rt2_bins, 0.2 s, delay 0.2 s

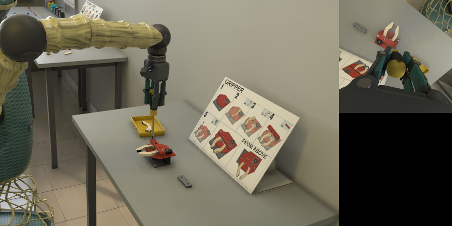R 686 -146 233, 0 1 -100, -61 79 0, 31. Base. Camera 626 -1440 769, 8 91 -41, 100 -6 7

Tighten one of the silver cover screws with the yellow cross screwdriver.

0 128 128 128 129 128 41 255 128 128 128
